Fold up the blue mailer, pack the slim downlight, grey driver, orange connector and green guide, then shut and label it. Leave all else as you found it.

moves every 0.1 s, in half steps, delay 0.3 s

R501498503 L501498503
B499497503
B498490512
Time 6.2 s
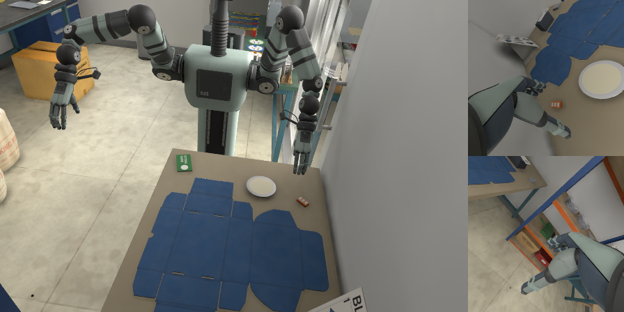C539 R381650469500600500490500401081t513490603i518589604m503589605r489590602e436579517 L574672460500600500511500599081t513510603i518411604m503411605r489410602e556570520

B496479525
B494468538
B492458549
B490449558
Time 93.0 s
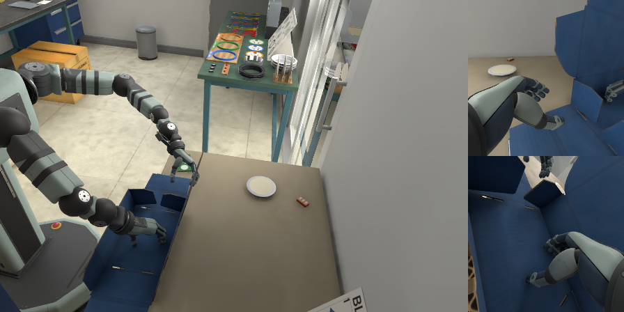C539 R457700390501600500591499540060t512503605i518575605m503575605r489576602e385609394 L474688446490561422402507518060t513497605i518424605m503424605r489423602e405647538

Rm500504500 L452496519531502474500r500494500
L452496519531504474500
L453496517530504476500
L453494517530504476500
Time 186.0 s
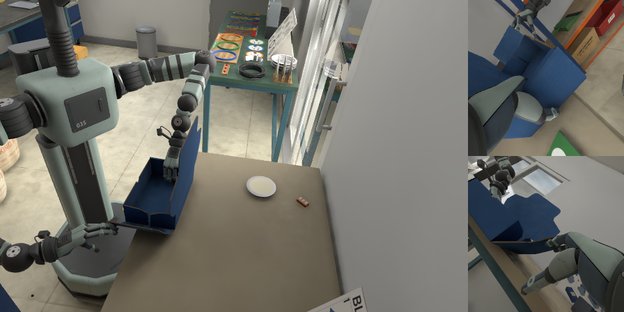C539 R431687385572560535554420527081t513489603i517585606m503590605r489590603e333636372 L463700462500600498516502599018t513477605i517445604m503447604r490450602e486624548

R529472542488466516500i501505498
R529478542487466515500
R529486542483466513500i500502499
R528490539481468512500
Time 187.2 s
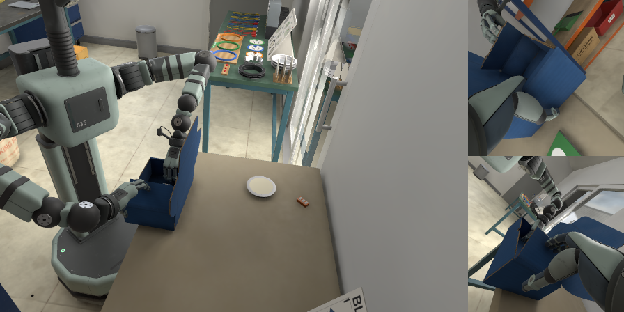C539 R446677408519588542536453581077t513494604i518582605m503585605r489585603e368614376 L463700462500600498516502599018t513477605i517445604m503447604r490450602e486624548

R509514500492492502500t500514500i500491500m500495500
Rt501526498i499485500m500491500
Rt500499500i500500501m500496501
Ri500505500
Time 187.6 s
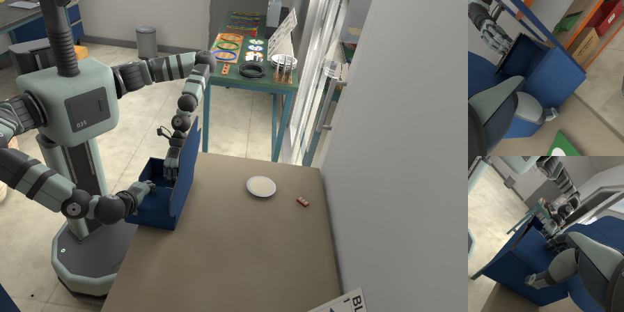C539 R451681411509594533524466591064t513501604i518576605m504579605r490577603e380613381 L463700462500600498516502599018t513477605i517445604m503447604r490450602e486624548

Rt500488500i500508500m500502500
Rt500495500
R502504501497496501500t500500499i500501500m499500500r500498500
R504514500495488502500t500510500i500494500m500497500r500496500
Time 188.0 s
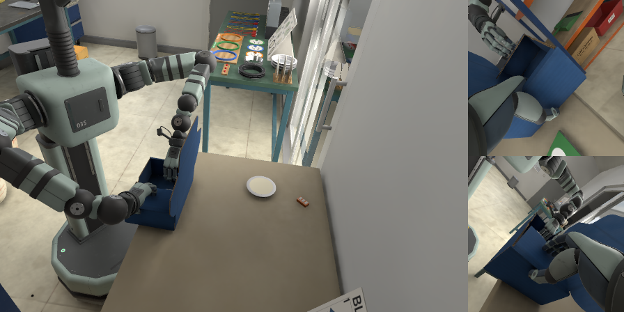C539 R451681410508594532523467591052t513508605i518572606m504573606r490575603e381613382 L463700462500600498516502599018t513477605i517445604m503447604r490450602e486624548

R508522502492484502500t501526497i500485499m500492499
R507524504490488501500t503539491i500476497m500487498
R504522505487494502500t500496500i500499500m500497500r500498500
R501522510485496503500t499490500i500506500
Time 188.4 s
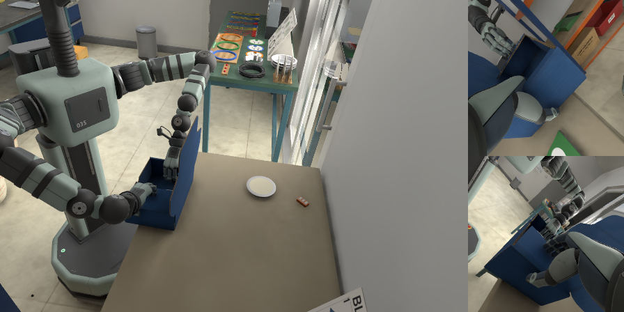C539 R452683410506595530518469593052t513509604i517572605m503573605r490573603e385614384 L463700462500600498516502599018t513477605i517445604m503447604r490450602e486624548

R502524513482496504500t498494501i500502500m500500501r500498500
R501522503482498504500t499503500m500499500r500495500
R500520496483500502500t500511499i500494500m500497500r500492500
R497520494486502501500r500492500
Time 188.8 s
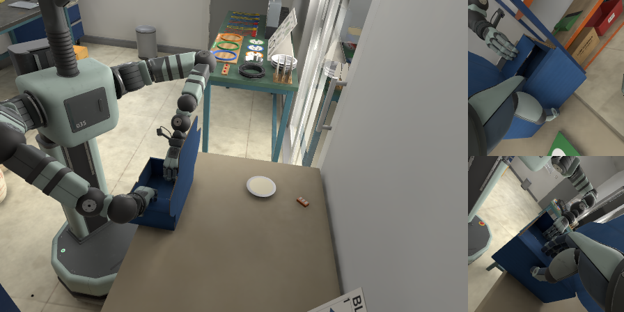C539 R452687410504597523514477596040t513514604i518566605m503567605r490571603e388612386 L463700462500600498516502599018t513477605i517446604m503447604r490450602e486624548

R497518494487502502500t501506499i500495500
R498518495489500503500t501504500i500495500r500496499
R498516495492500502500i500495500m500499500
Rt500503500m500498500
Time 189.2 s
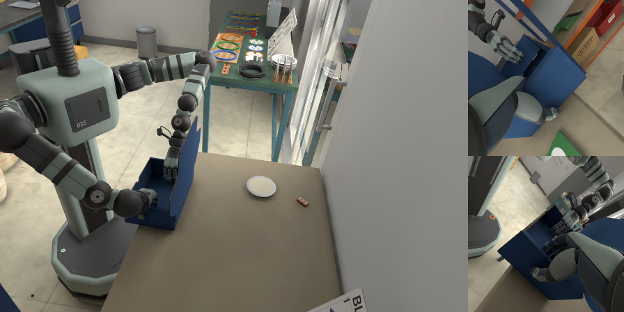C539 R452690410502599512514488598035t513518604i518564605m504566605r490563603e391608390 L463700462500600498516502599018t513477605i517445604m503447604r490450602e486624548

R499506497t500504499m500497500
Rt500506499i500496499m500497500
R498504499t500507499i500495499m500497500
Rt500505499i500496499
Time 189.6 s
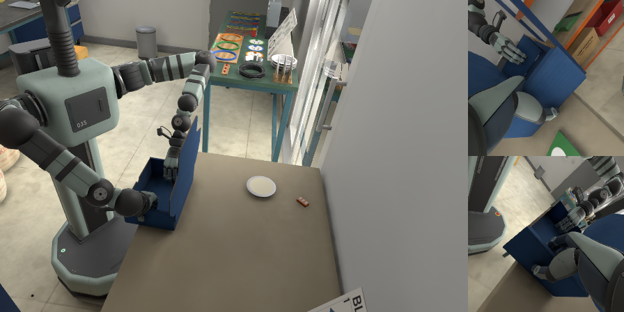C539 R452693409501600506514494599029t513521604i518560605m504564605r490560602e393607392 L463700462500600498516502599018t513477605i517445604m503447604r490450602e486624548

R498502499498500499500t500503500i500498500
Rt500501500i500499500m500501500
hold
R501504498499500502500t501507498i500494499m500499500r500499500
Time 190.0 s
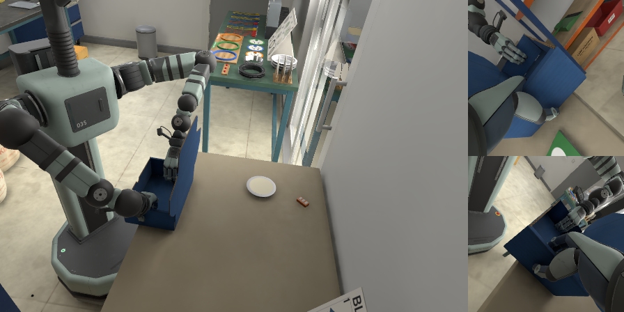C539 R452693409501600506514494599024t513523603i518559605m504561605r490560602e393607392 L463700462500600498516502599018t513477605i517445604m503447604r490450602e486624548

R504510498497500501500t501513496i499491498m500496499
R506512494496500500500t501514496i499490498r500498500
R506512494496500500500t501514496i499491498m500496499
R509516492495502502500t500514496i500489497r500498500
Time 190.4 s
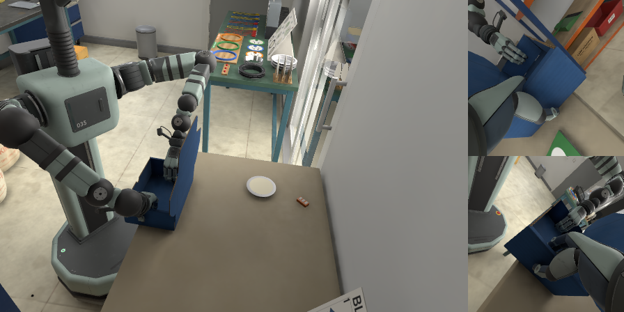C539 R452693409501600505514495599024t513524603i518559605m504561605r490560602e393607392 L463700462500600498516502599018t513477605i517445604m503447604r490450602e486624548

R510520490495502502500i500488497m500496499
Rt500516494
R506520490r500497500
hold
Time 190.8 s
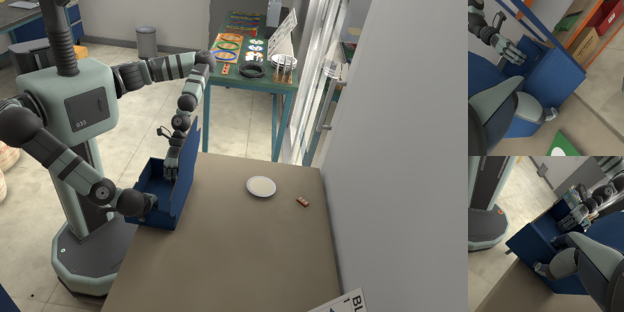C539 R453694408500600502513498599019t514527603i518558605m504559604r490559602e395608394 L463700462500600498516502599018t513476605i517445604m503447604r490450602e486624548

hold
hold
R505516491t501519492i498485496m500494499r500496499
R505510491t501521492i498484496
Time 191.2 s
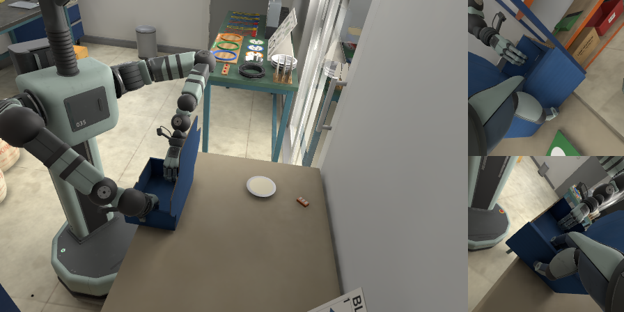C539 R453694408500600502513498599019t515528603i519559605m504560604r490559602e395608394 L463700462500600498516502599017t513476605i517445604m503447604r490450602e486624548

R504506493t501522491i499483496m500493499
R503504495t501523490i499483495m500493498r500495499
R502500497i499483495m500493498
R502496497t502524489i498482495
Rt502527487i499480494m500491498
Rt503528486i499479493m500490497r501495499
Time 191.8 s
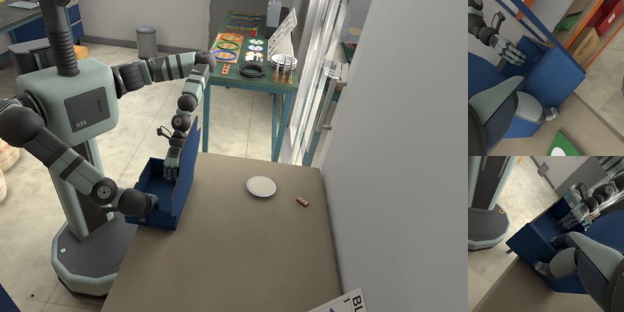C539 R453694407500600502513498599018t515528603i519558605m504559604r489559602e395607394 L463700462500600498516502599017t513476605i517445604m503447604r490450602e486624548

Rt504530485i499478493m500489497
Rt504531483i498478492r500494498
hold
Rt504533482i499477491m500489496
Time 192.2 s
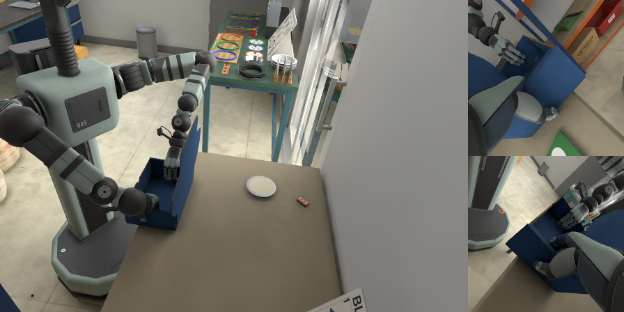C539 R453693407500600501513499599017t514528603i519557605m504558605r489558602e395607394 L463700462500600498516502599017t513476605i517445604m503447604r490450602e486624548

Rt505533481r501495499
Rt505534480i500477491
R501498498498502499500t505534479i499477491r501495499
Rt506536478i499477490m501489496r500495499
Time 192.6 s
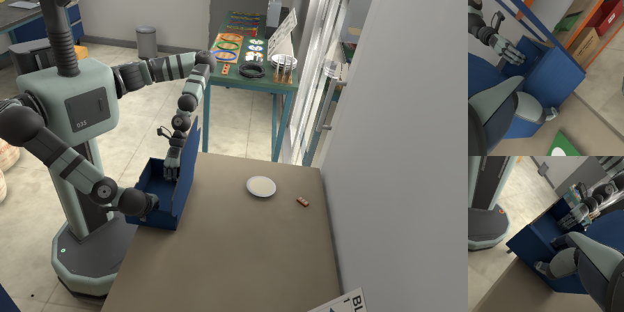C539 R453693407500600501513499599016t514529603i517556605m503557605r489557602e395607394 L463700462500600498516502599017t513476605i517445604m503447604r490450602e486624548

hold
Ri499480491m500492497r500496499
R502500505t505529482i502482492m500493497
R502508505t504523488i501486495m500495499r500498500
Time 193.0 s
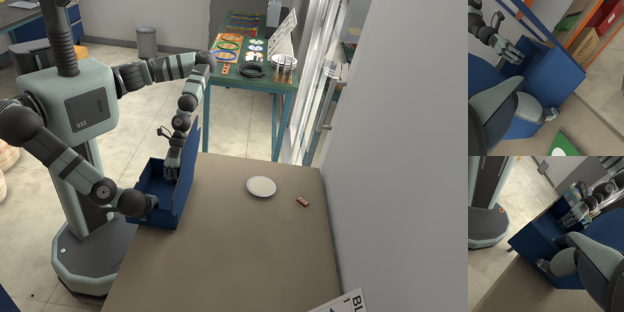C539 R453693406500600501514499599004t514534601i517550604m503551603r490553601e395606394 L463700462500600498516502599018t513477605i517446604m503448604r490450602e486624548

R502516504t503517493i499490497m500498500r500499500
R502522504t502513495i500493498m500499500
R502530504t502511496i500494498
R502538504t500509497m501500500
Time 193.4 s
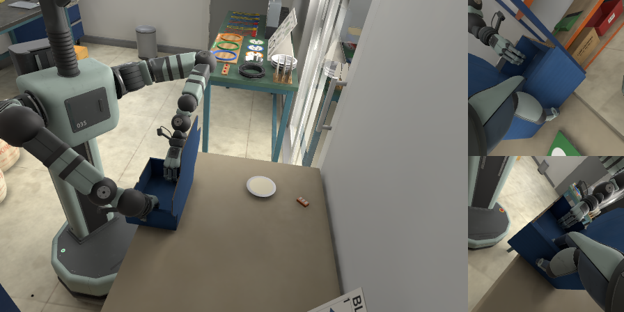C539 R454694406500600501514499599004t514534602i517550604m503551603r490552601e395607394 L463700462500600498516502599018t513477605i517446604m503448604r490450602e486624548

R501536503t499508497i499496498
R498530503t499507497i500497499m500501500r500500501
R498524503t500506498
R500520504i500497500
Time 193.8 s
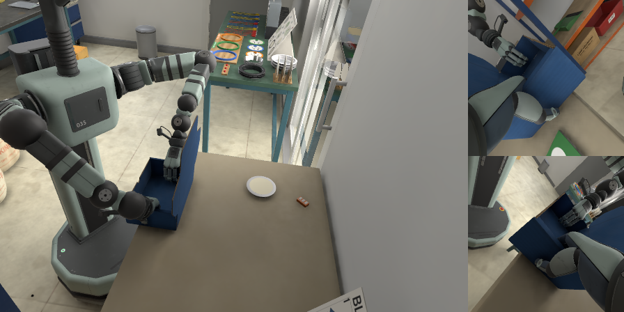C539 R454697406500600500514500599006t515533603i518550604m503551604r490552601e396609394 L463700462500600498516502599018t513477605i517446604m503447604r490450602e486624548

R500522504i500498500r500498499
hold
Rt500506498i500498499
hold
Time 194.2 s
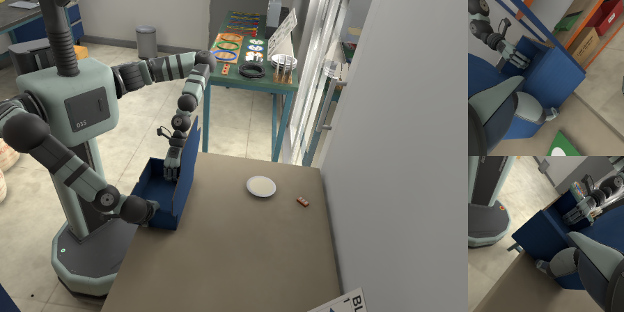C539 R454700406501600500514500599007t514532603i518550604m503552604r490552602e397611394 L463700462500600498516502599018t513477605i517446604m503447604r490450602e486624548

Rt500506499
hold
hold
R499516502t500503499i500499500 L499516506t501487496i500505499m500501500
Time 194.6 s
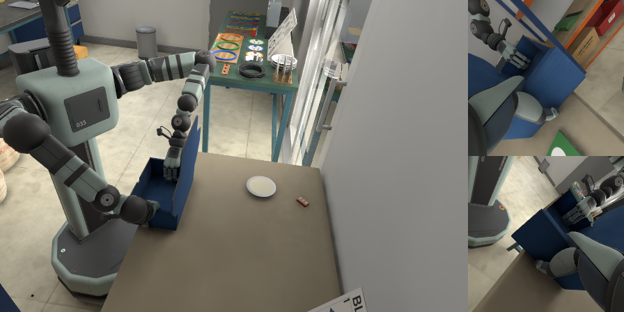C539 R454700407501600500514499599007t514531603i518549604m503552604r490551602e397611394 L463700462500600498516502599018t513477605i517446604m503447604r490450602e486624548

R502512501501498503500t500500499i500501500 L500514504t502480493i500509498m500503499
R503508502m500501500r500501500 L500512504504498500500t502479493i500510498m500504499
R505506503499498502500t500499500i500501500 L498510503
R505502503499498502500i500501500m500502500r500502500 L499506502504498500500t502480493i500509498r500501500
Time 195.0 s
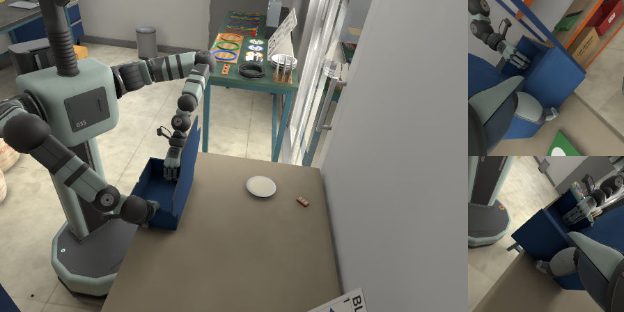C539 R455700407501600500514499599008t514531604i518549604m503552604r490550601e397611394 L463700462500600498516502599017t513476605i517445604m503447604r490450602e486624548

R503496502t499499500i500502500m500502500r500502500 L498504499
R502486501t499496500i500506501m500505501r500506500 L497500498t502481493i500504499m500502500r500502500
R499474502500498500500t499489500i500511501m500509501r500511501 L498498499498498499500
R497468501t499485500i500512501m500511501r500512501 L498498499t502482493i500505499m500502500r500502500
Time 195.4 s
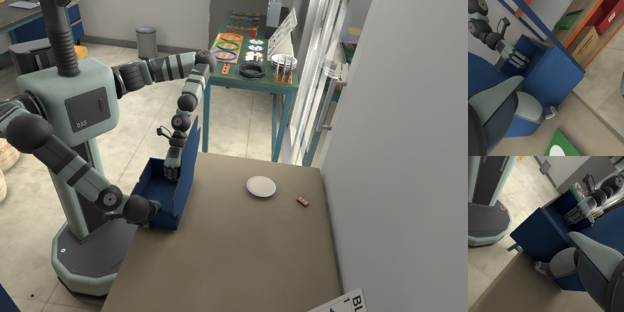C539 R456700407501600500512500599011t514528604i518550604m503553604r490551601e398612394 L463701463500600500515500599008t513472604i517453603m503451603r490450602e486623547

R497460501502500501500i500509501 L496496500500498500500t502482493i500507498m500503500r500502500
R492440498504506500500t500494500m500503500 L496494500500498500500
R488418498508510498500t500499500i500502500m500501500r500502500 L497494498t502481493i500508497m500504499r500502499
R482404495511512497500i500501500 L498494499498498499500i500509497r500504498
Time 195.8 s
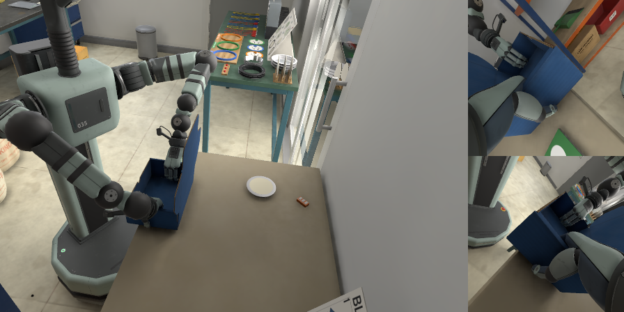C539 R456695407500600500511500599035t513515604i518562605m503564605r489563602e397608395 L463700462500600500514500599005t513470604i517453603m503452603r490452603e486623547

R482406495513510498500 L499494497
R488440498 L514494487
R496480500504502500500 L529496477
R500498500 L539498472
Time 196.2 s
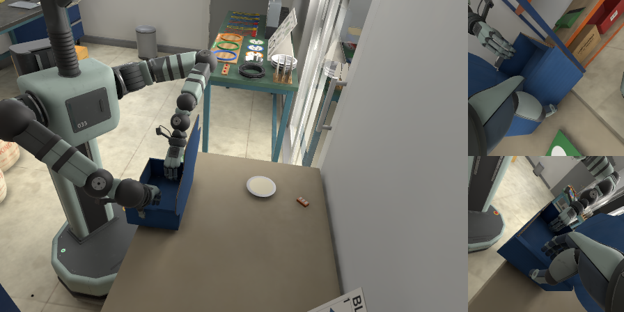C539 R455680406501600505517495598041t513512604i518565605m503566605r489566602e390601393 L463700462500600500513500599004t513470604i518453604m503453604r490453602e486622547

L537500471500502500500t501480492r500502500
L535498471
L534498473498502499500
L535498474e505506480
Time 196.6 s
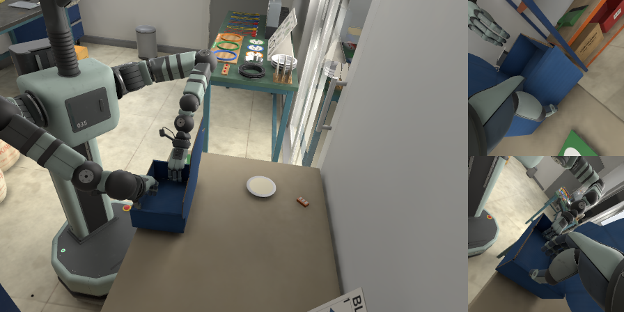C539 R453673406502600509520491598041t513512604i518565605m503566605r489566602e385599391 L468699458500600500512500599004t513470604i518454604m503453604r489454602e486621544

L538498473i499509496r501503499e505508475
R497500501 L538498473498502499500e504504477
L538498473e503504470
L538498473e503504470
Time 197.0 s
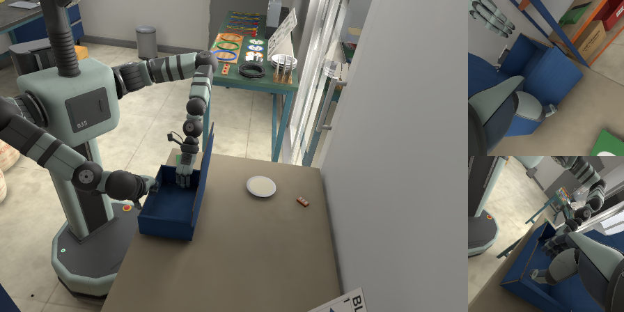C539 R453673406502600509520491598041t513512604i518565605m503566605r489566602e385599391 L476699452500600500514500599004t513470604i518454604m503453604r489454603e487621539

L536498472e503504467
L536500472498502499500e503504467
L533500475e502506464
L521498484e501504478
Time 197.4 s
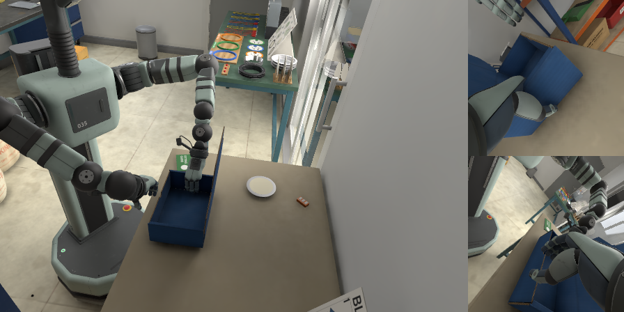C539 R453673406502600509520491598041t513512604i518565605m503566605r489566602e385599391 L485699446500600500515500599004t513470604i517454604m503453604r490454603e488622534

Le500504491
hold
hold
L497498501500500500500t501485494i499507497r500501500
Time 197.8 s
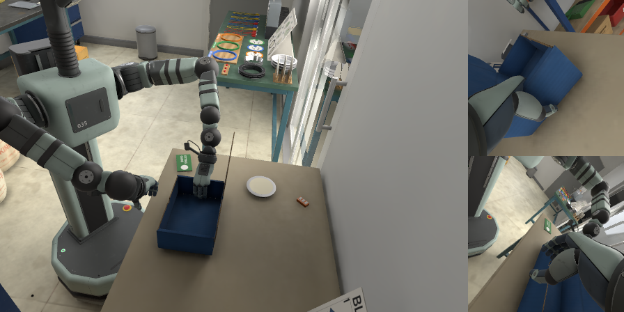C539 R453673406502600509520491598041t513512604i518565605m503566605r489566602e385599391 L492699441500600500516500599004t513470604i517454604m503453604r490454603e488622529

Lt500495498i500502499m500501499
Lt500501500i501500500m500499500r500499500
Li501499500
Li500499500m500498500
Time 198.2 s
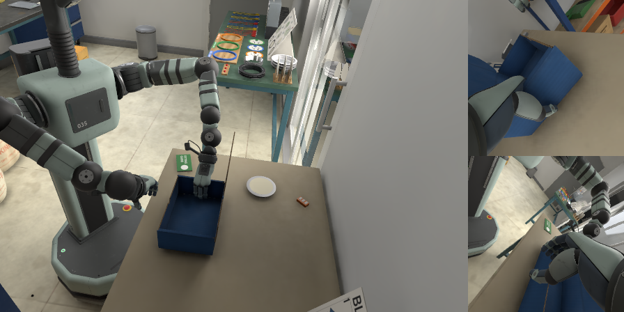C539 R453673406502600509520491598041t513512604i518565605m503566605r489566602e385599391 L492699441500600500515500599004t513470604i517454604m503453604r490454603e488622528

Lt500499499i500498500r500498500
Lt500501499i500497500m500497500r500497500
Lt500506500i500492501m500493501r500492500
Lt500510500i500488501m500489501r500490499
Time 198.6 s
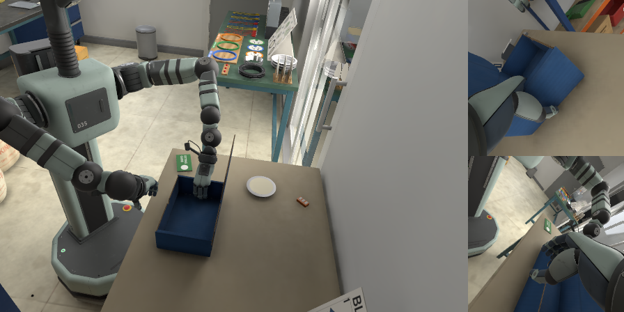C539 R453673406502600509520491598041t513512604i518565605m503566605r489566602e385599391 L492699441500600500516500599009t513474605i518452604m503452604r490453603e488622528

Lt500511500i500486501m500487501r500487499
Lt500509500i500490500m500489500r500490500
Li500495500m500494500r500492500
hold
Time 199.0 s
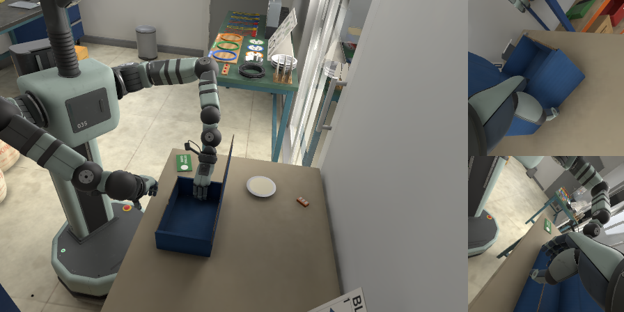C539 R453673406502600509520491598041t513512604i518565605m503566605r489566602e385599391 L492699441500600500516500599021t513478604i518444605m503445605r490446602e488622528

hold
hold
hold
L499496502
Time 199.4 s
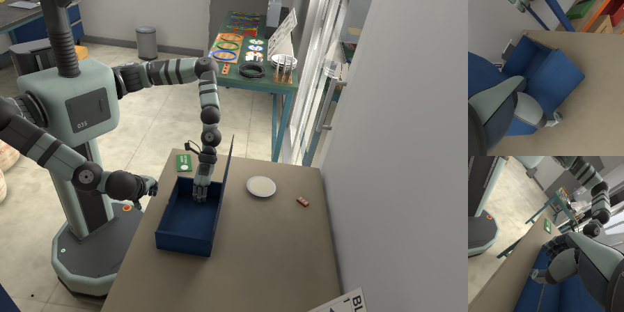C539 R453673406502600509520491598041t513512604i518565605m503566605r489566602e385599391 L492699441500600500516500599039t513487604i518435605m503435605r490435602e488622528

L499486502
L497474501
L497464501
L495454504498498499500
L493434512495490502500
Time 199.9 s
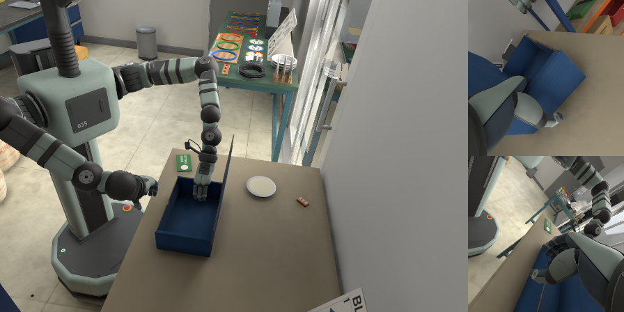C539 R453673406502600509520491598041t513512604i518565605m503566605r489566602e385599391 L492697441500600500515500599040t513487604i518435605m503435605r490434602e488622529

L490414517490484501500
L488404521488482500500e487476550
L488412521490484501500
L490444513495490502500
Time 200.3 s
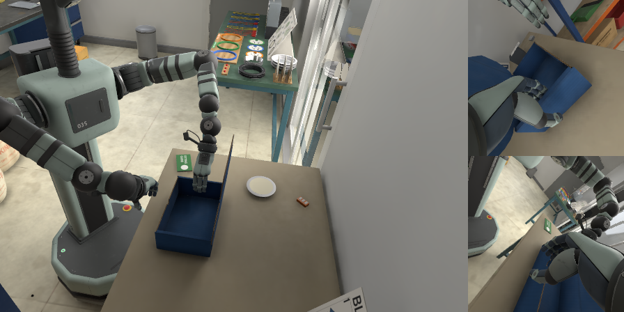C539 R453673406502600509520490598041t513512604i518565605m503566605r489566602e385599391 L491686442500600497511503599040t513487604i518435605m503435605r490434602e487617532

hold
hold
hold
hold
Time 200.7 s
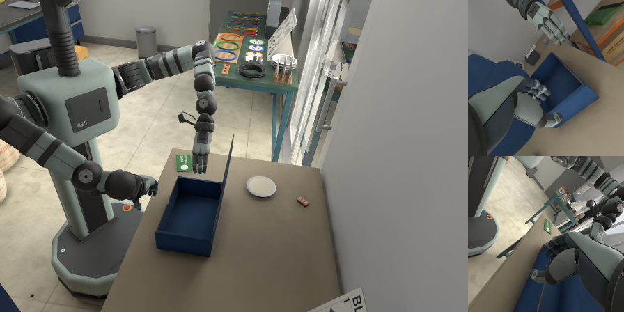C539 R453673406502600509520491598041t513512604i518565605m503566605r489566602e385599391 L489671446500600491502509600040t513487604i518435605m503435605r490434602e484612542

hold
hold
hold
hold
